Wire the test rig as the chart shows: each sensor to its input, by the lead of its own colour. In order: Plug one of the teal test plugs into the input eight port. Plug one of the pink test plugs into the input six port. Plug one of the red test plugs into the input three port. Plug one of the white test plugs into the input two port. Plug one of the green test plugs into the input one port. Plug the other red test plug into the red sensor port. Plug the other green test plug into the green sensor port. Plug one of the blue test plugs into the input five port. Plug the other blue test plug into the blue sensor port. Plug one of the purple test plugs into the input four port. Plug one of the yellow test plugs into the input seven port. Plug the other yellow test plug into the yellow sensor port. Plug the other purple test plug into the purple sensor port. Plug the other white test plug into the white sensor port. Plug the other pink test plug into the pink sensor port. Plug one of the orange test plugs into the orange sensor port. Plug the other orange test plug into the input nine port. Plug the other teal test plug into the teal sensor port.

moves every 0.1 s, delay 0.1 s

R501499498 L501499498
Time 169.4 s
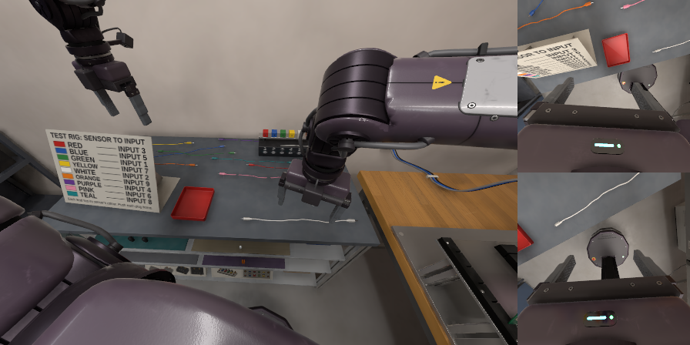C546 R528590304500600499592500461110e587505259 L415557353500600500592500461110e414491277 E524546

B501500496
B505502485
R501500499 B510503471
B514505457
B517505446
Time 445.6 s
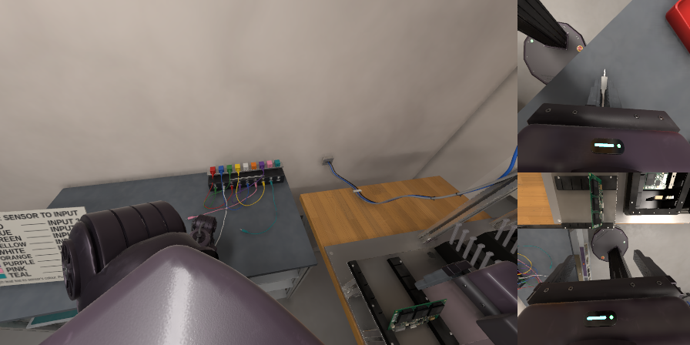C545 R575588253500600500525500403110e604507185 L440691307476593470421500562011e442617236 E542545

hold
L500497499499500499500
L500491499498500498500
L501480500497502497500
L502473503496505497500
L502474507497509500500
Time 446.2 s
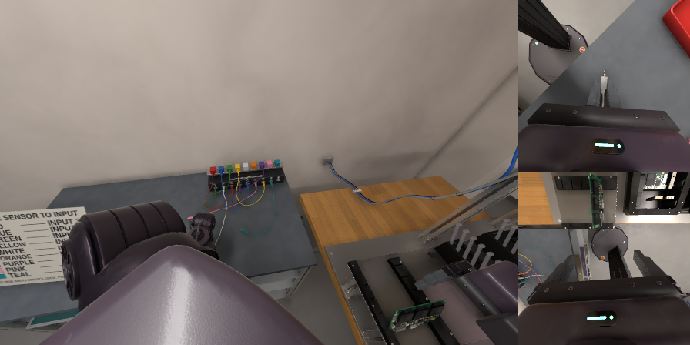C545 R575588253500600499525500403110e604507184 L440686307479592468422504563011e443617236 E542545

L502479511499514503500e486500509
L502485513501516504500e482499510
L503489513502515504500
L503489512502515504500
L503489512503516504500
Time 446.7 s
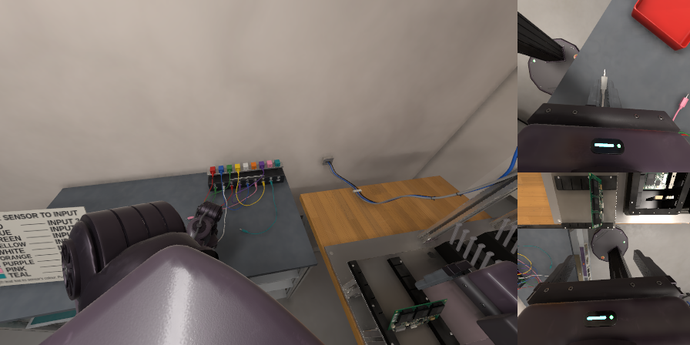C545 R575588253500600500525500403110e604506184 L442676313467591474440501580011e435617241 E542545

L503489514503516503500
L503490514503515503500
L503490514503515503500
L503490514504516503500
L504490514504516503500
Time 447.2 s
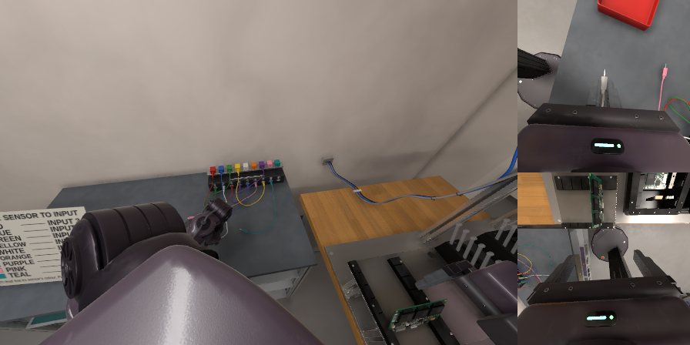C545 R575588253500600500525500403110e604506184 L444670321455589491466493594011e424614247 E542545

L505489514504516503500
L505490515504515502500
L506490516504515501500
L506490516503516502500
L506490516503516502500
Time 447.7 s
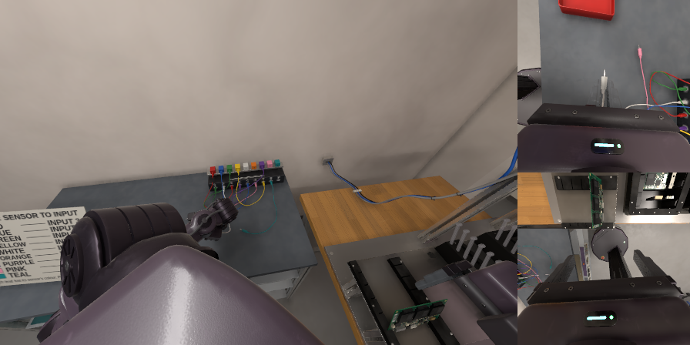C545 R575588253500600500525500403110e604507184 L447664330451586514499484599011e413608257 E542545

L507490517503516501500
L508491519503516500500
L509491519503516501500
L510491519503515501500
L511492520503516500500
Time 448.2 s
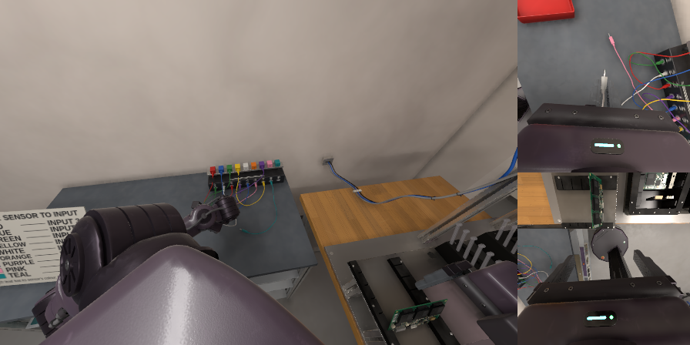C545 R575588253500600500525500403110e604507184 L451660340455584531527480594011e409605263 E542545

L512493521502516500500
L512494521502516500500
L513494522501516500500
L515494524500517501500
L516495525500517501500
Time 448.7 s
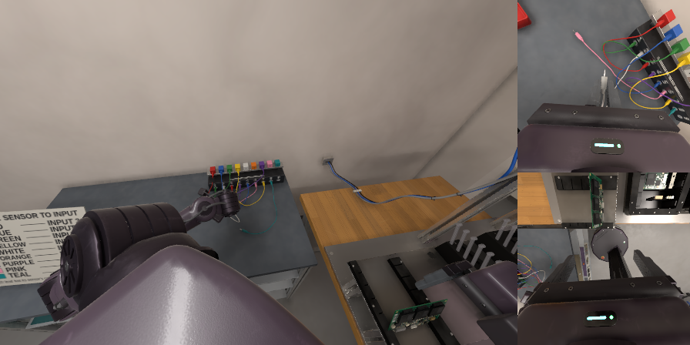C545 R575588253500600500525500403110e604506184 L458656352467582546554477581011e407604270 E542545

L515496526500516501500
L515497527499516501500
L516497527499516501500e519514514
L517498527498516501500e520513517
L517500528497517502500e524514519
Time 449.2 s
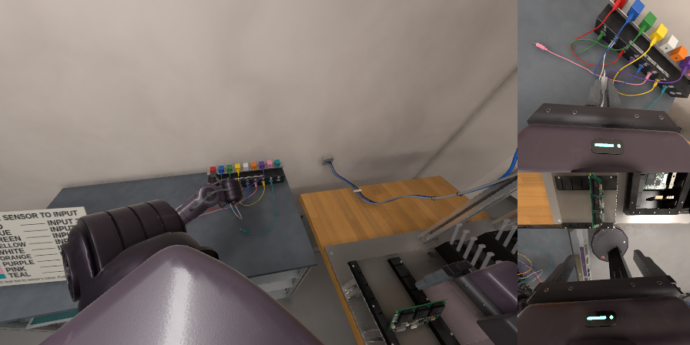C545 R575588253500600500525500403110e604506184 L466655367480583553577480560011e415611276 E542545

L518503529496516503500e526514522
L519504531496515504500
L520506532495515504500
L519508533494515505500
L518510534493514506500
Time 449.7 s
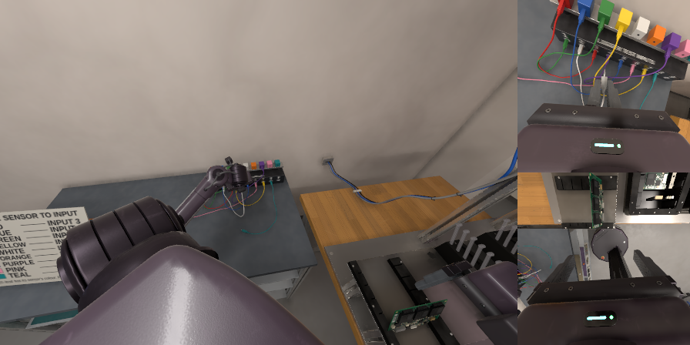C545 R575588253500600500525500403110e604507184 L477657385491586550593489536011e429617289 E542545

L515509536493512506500
L512508538494510504500
L505508535496506501500
L498506529497502499500
L496504519498500499500
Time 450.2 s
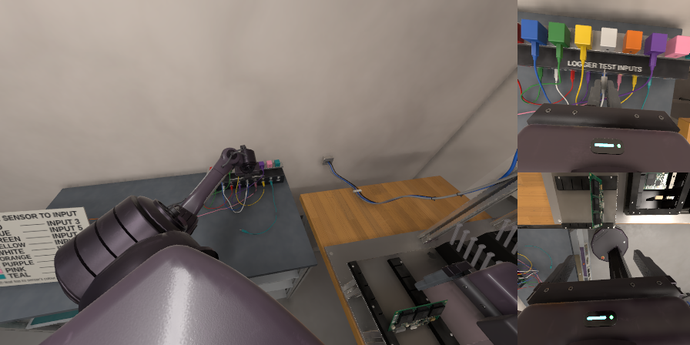C545 R575588252500600499525500403110e604506183 L483664406493591540599501516011e443611312 E542545

L497501511
L498500504
hold
hold
hold
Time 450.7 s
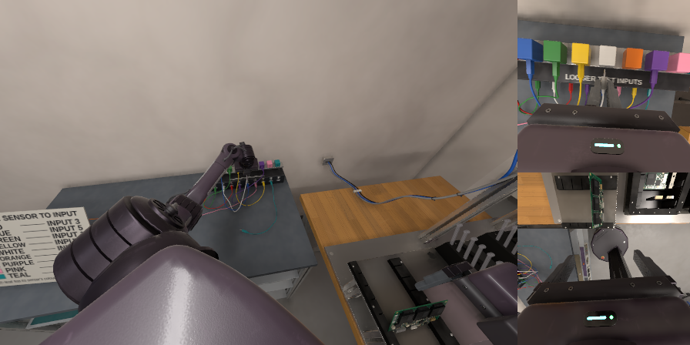C545 R575588252500600500525500403110e604507183 L482665411494592539599500516011e444609314 E542545

hold
hold
L500498498
L501498498
L501498498
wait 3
L500498499
L501497500
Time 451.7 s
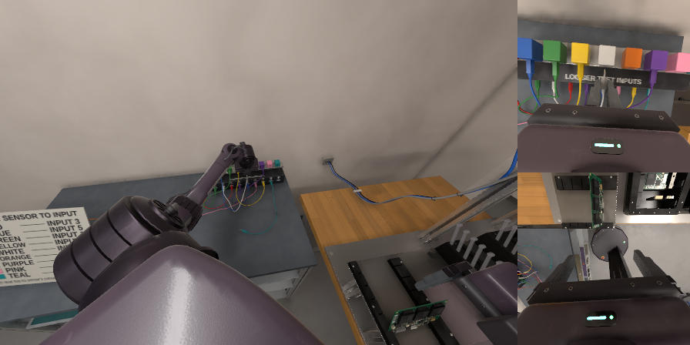C545 R575588252500600499525500403110e604506183 L483664411494592539599500516011e444609314 E542545

hold
L501498500
L500499500
L499499500
L499499501
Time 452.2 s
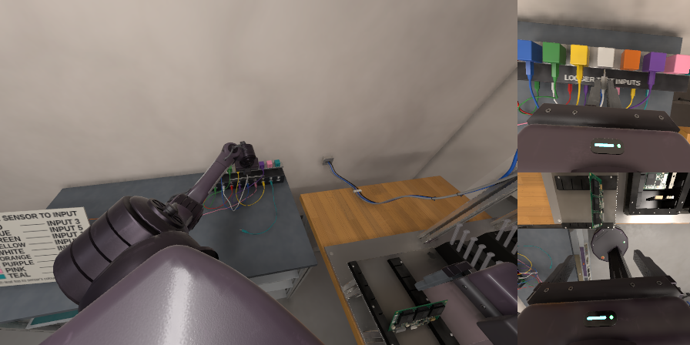C545 R575588252500600499525500403110e604506183 L483664412494592539599500516011e445609315 E542545

L499498501
L499498501
L499499502
hold
hold
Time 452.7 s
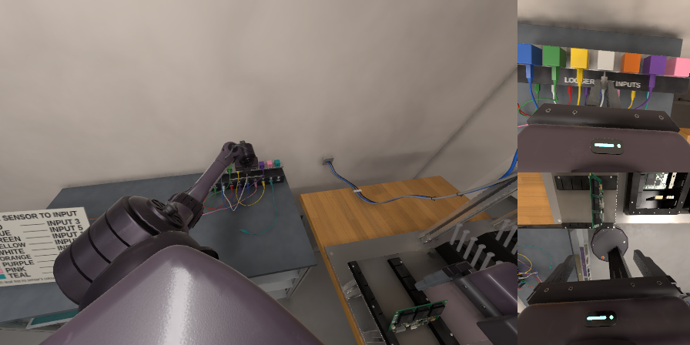C545 R575588252500600500525500403110e604507183 L483664414494592539599500516011e445608316 E542545

hold
L500498502
L499499505
L499499506
L499499506
L499499507
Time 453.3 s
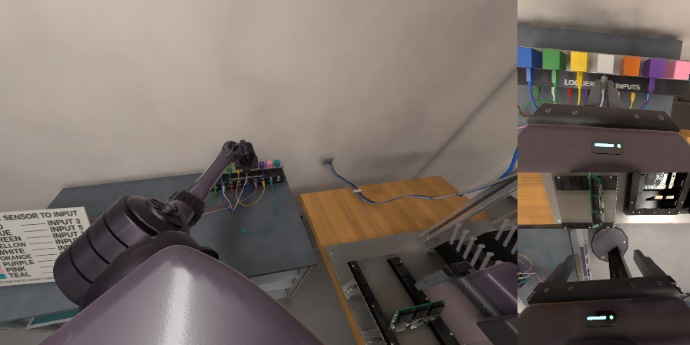C545 R575588252500600500525500403110e604507184 L482664415493592539599500516011e446607318 E542545

L498499509
L498499509
L498499507
hold
hold
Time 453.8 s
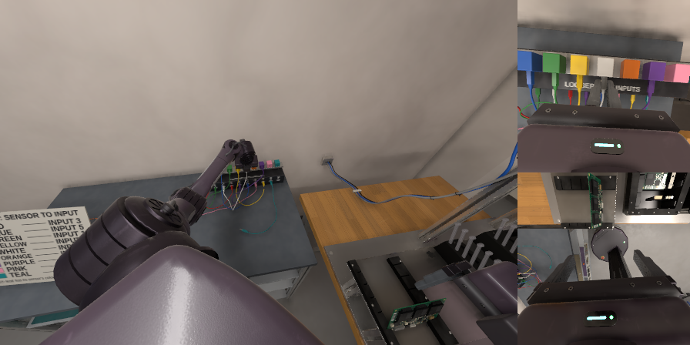C545 R575588253499600500525500403110e604507185 L482664418493592538599501516011e447606320 E542545

hold
L499499504
L499499502
L500499499
L500499497
L500499496e497499501
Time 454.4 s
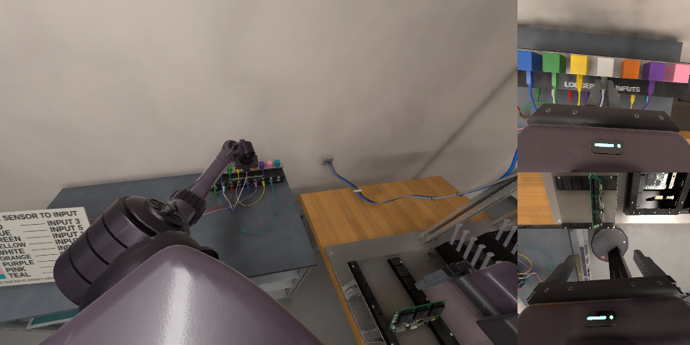C545 R575588252500600499525500403110e604506184 L482664416493592539599500516011e446607318 E542545

L500499495
hold
hold
L501499495499500500519
hold
hold
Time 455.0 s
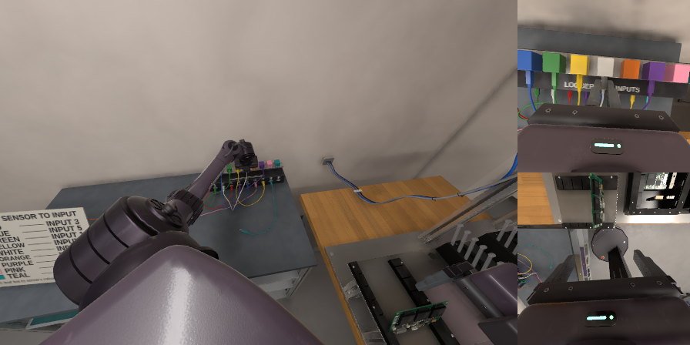C545 R575588252500600499525500403110e604506182 L482664415494592540599500516011e445607317 E542545

hold
L500498496
hold
hold
hold
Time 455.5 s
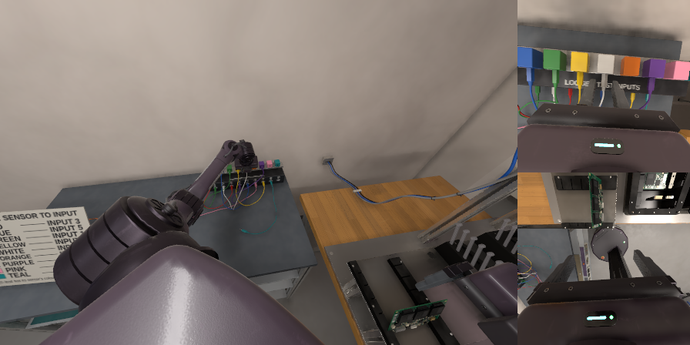C545 R575588252500600500525500403110e604507184 L482664415494592539599500516030e445607318 E542545

hold
hold
hold
hold
L500494498
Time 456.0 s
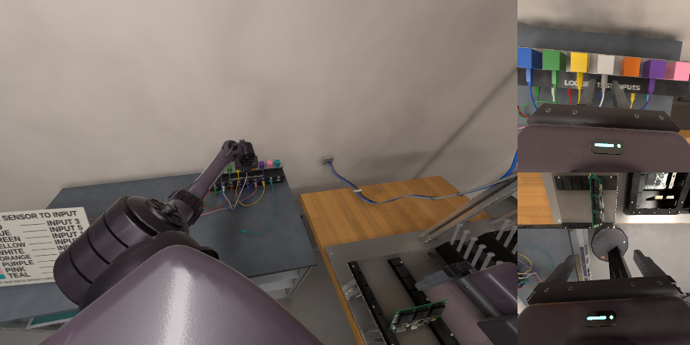C545 R575588252500600499525500403110e604506183 L482664415494592539599500516030e445607318 E542545

L500488498
L500479496501500500500
L498472493501498500500
L491474487502492500500
L484481481502486500500
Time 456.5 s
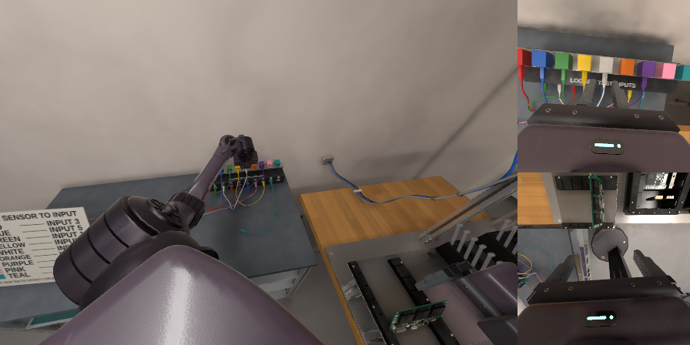C545 R575588252500600499525500403110e604506183 L481654413493591540598499519030e446608316 E542545

L479490478502484500500
L478496479502483500500
L478499479502483500500
L478498479502483500500
L478498479502483500500
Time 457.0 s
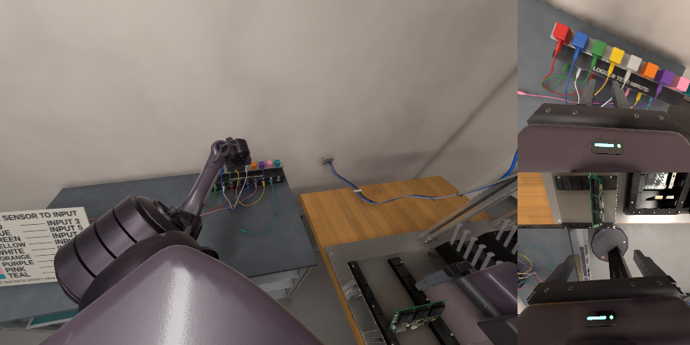C545 R575588252500600499525500403110e604506183 L470651402481590540588498548030e445615306 E542545

L478499479502483501500
L478500480502483501500
L478500480502483500500
L477501479501483500500
L476502478501483501500
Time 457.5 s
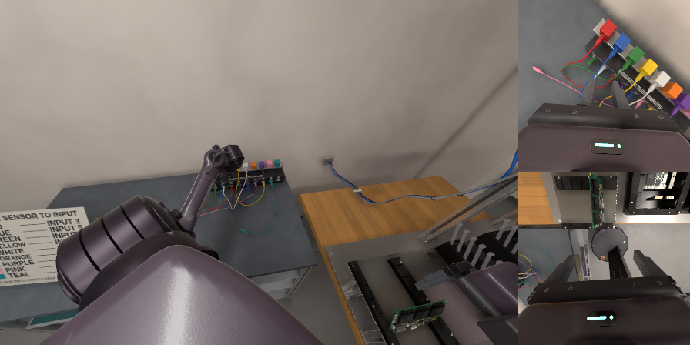C545 R575588252500600499525500403110e604506184 L458651392468588534568496573030e442619296 E542545

L476504478501483501500
L476506479501484500500
L476506480501484499500e496502488
L476507480501483499500e497502489
L475509480501483500500e495501489
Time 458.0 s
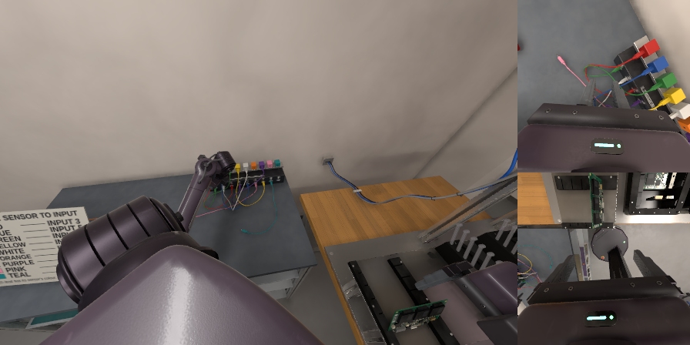C545 R575588252500600499525500403110e604507184 L445654381459588524541494591030e438621287 E542545

L473511481501483500500e493500488
L472514481501483499500
L472516481501484498500
L472516482501484498500
L472515482501484498500
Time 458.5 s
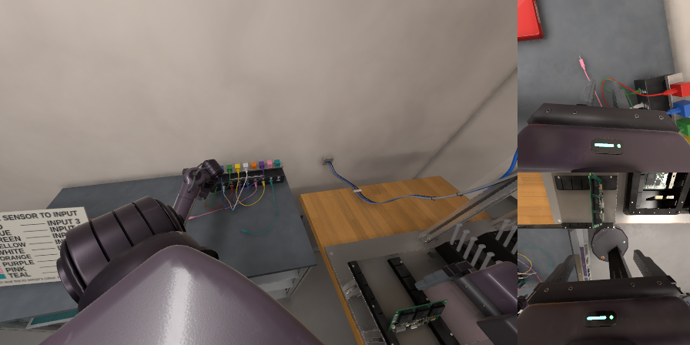C545 R575588252500600499525500403110e604506184 L430662370455589512510492599030e435622280 E542545

L472516481501484498500
L473517481501483498500
L475517482500484498500
L480518484499485498500
L488518489497488496500
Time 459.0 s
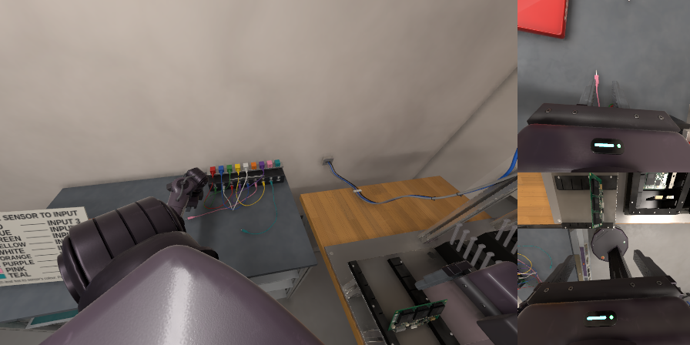C545 R575588253500600500525500403110e604507184 L415672361457591499479491597030e433622274 E542545

L496516495495492495500
L500511498496495496500
L501506499497497498500
L501502498499499499500
hold
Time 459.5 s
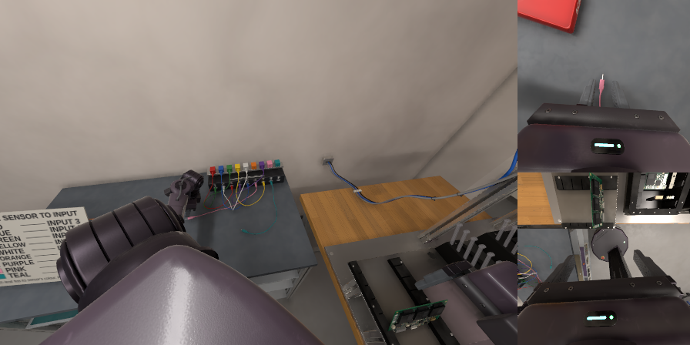C545 R575588252500600499525500403110e604506184 L414679359464593488467500594030e437623277 E542545

hold
hold
L501501500
L501503500
L502507499500501500500
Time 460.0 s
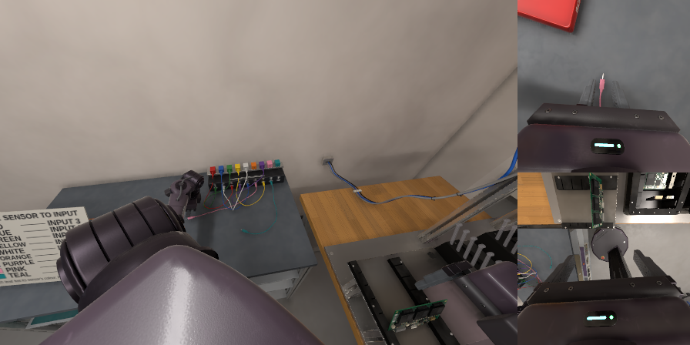C545 R575588253500600500525500403110e604507184 L414680359464593488467499594030e437623277 E542545

L502511498500502500500
L503515498500502500500
L503516499500502500500
L502515499
L501512499
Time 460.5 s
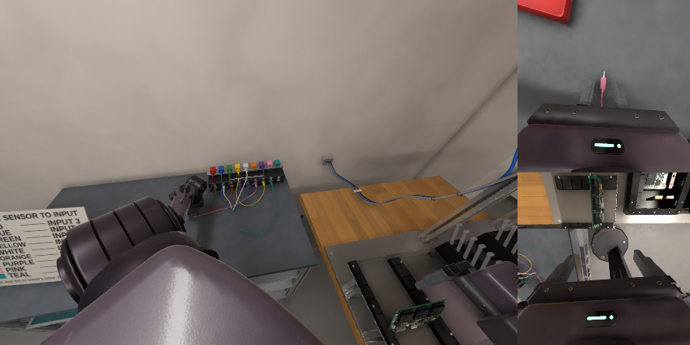C545 R575588253500600499525500403110e604507184 L415688359464593489470500595030e435622277 E542545

L501507499
L501504499
hold
hold
L500499499500500500470
hold
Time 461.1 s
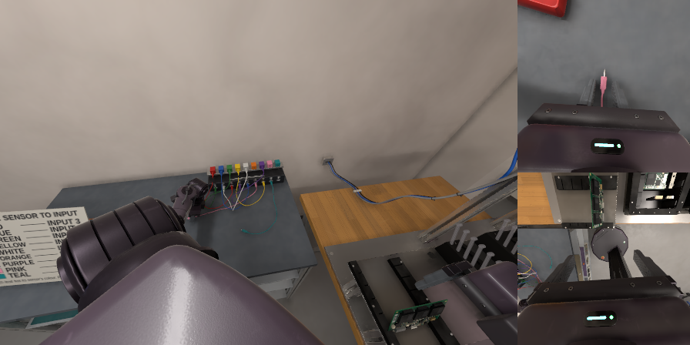C545 R575588253500600499525500403110e604507184 L416690359464593489470500595030e434622278 E542545

hold
hold
hold
hold
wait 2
L499494498499500501500
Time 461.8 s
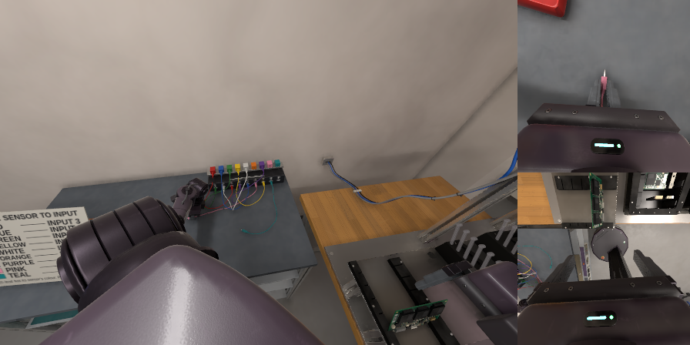C545 R575588253500600499525500403110e604507184 L416691359464593489470500595011e434622278 E542545

L500489497498501502500
L503482494497501504500
L509479489496501506500
L522482482500503506500
L533488476504504506500
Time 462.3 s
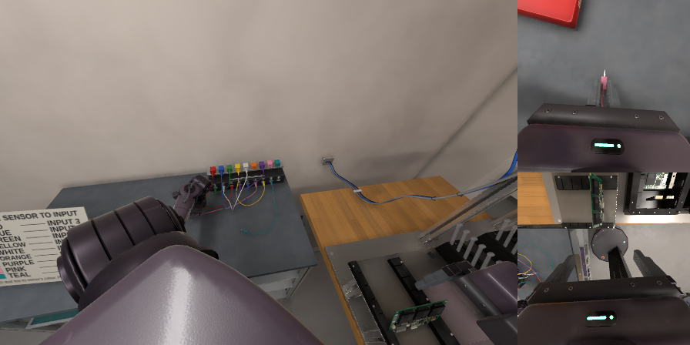C545 R575588252500600499525500403110e604506184 L419683356457589486472502596011e434622277 E542545

L539491472506505505500e490497474
L540493472507506504500e487494479
L540494475507508503500e482491487
L541494480507510503500
L540495486507512501500
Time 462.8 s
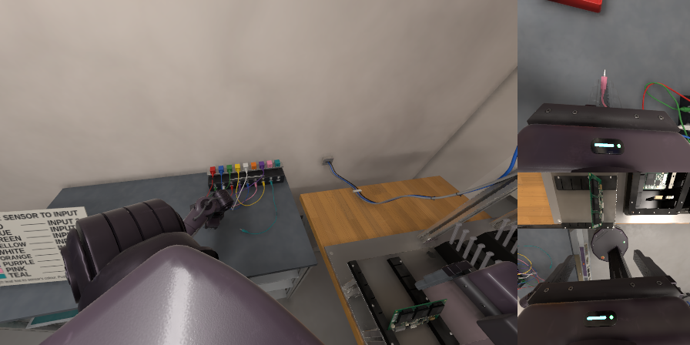C545 R575588253500600500525500403110e604507184 L443678342448585505487486598011e424617265 E542545

L537496491506515499500e475484516
L535496495505516498500e476483522
L532496498505516498500
L530497501504517497500
L529498503503517497500
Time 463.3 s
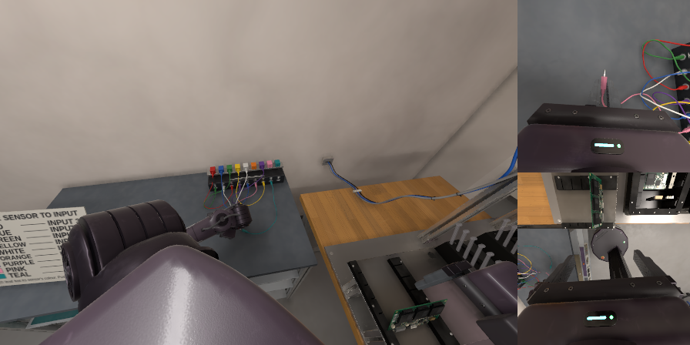C545 R575588253500600499525500403110e604507184 L460676339454585526513477596011e414610273 E542545

L528498503502517497500
L527497504502517497500
L527496505502517497500
L527495506501517497500
L527494508500517498500
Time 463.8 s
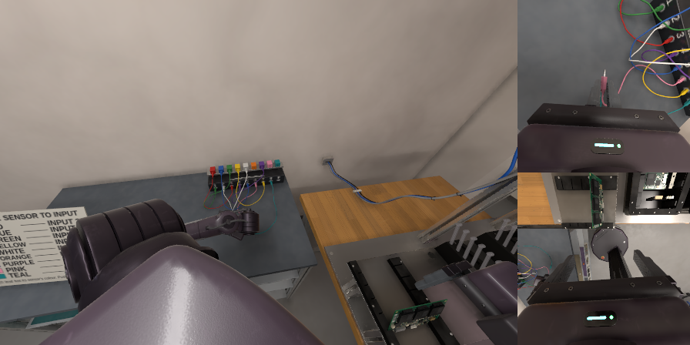C545 R575588253500600500525500403110e604507184 L475675342470585542542472586011e411606286 E542545

L528493511500517499500
L529491513500516500500
L529490514499516500500
L529488518499516502500
L529486522500516504500
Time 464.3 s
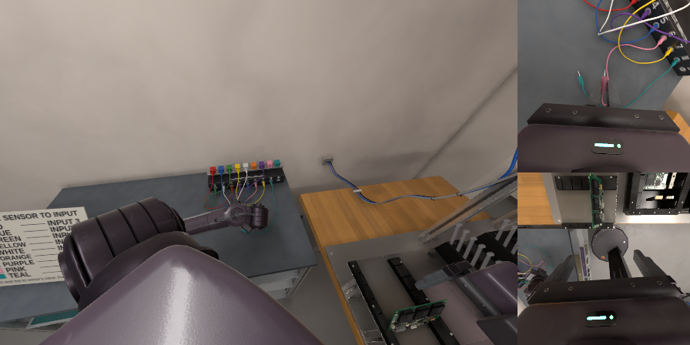C545 R575588253500600500525500403110e604506184 L491671350485586549566473570011e416608292 E542545

L528482526500515506500
L527479529500514507500
L526479530500513508500
L525479530500513508500
L524482534500514508500
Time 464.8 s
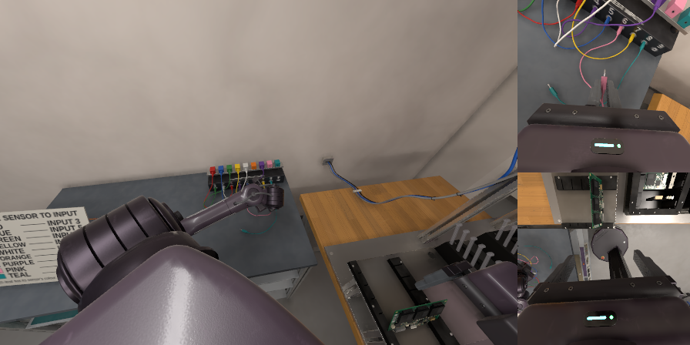C545 R575588252500600500525500403110e604506184 L507661365487585552586483549011e432615297 E542545

L521486538499514508500
L517491541498513507500
L514496544497512506500
L508504546495510506500
L503510545493508505500
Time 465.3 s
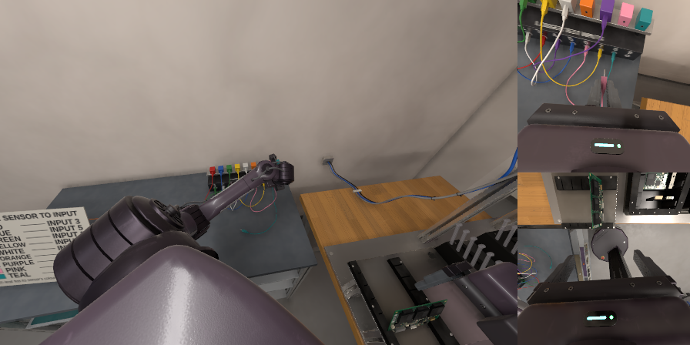C545 R575588252500600500525500403110e604506184 L516657388488585551597498526011e449614310 E542545

L500513544493507503500e526477530
L498512543493505501500e524474530
L496509538494502498500
L496507531496501495500
L496504521498500495500
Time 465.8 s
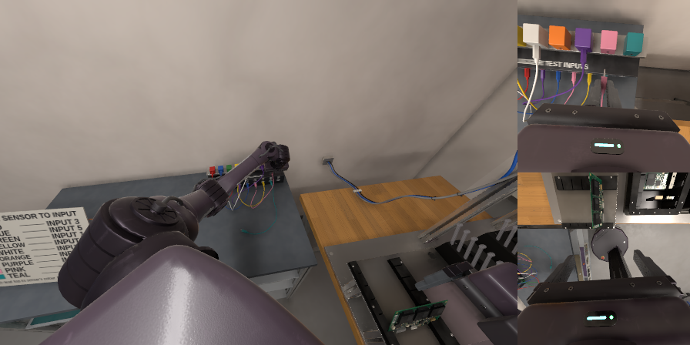C545 R575588252500600499525500403110e604506183 L516663411490591540599503517011e463603324 E542545

L497502512499500497500
hold
L499499499
L499499499500499500500
L499499499
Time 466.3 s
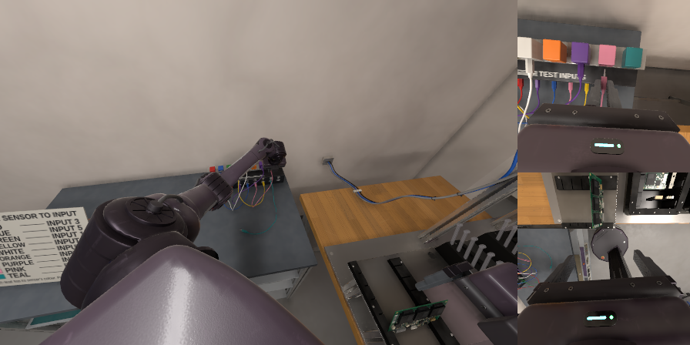C545 R575588252500600500525500403110e604506183 L516664417494592538599500516011e466599327 E542545

hold
hold
L500498499
L500498500
L501498501
L500498501
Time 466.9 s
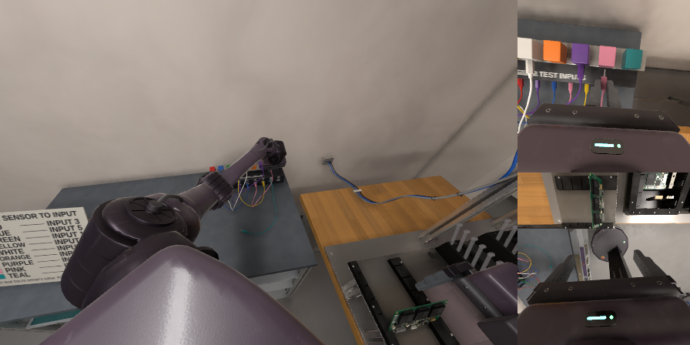C545 R575588252500600499525500403110e604506183 L516664417493592538599500517011e466598328 E542545

L500499501
L499499502
L499499503
L499498503
L499499503
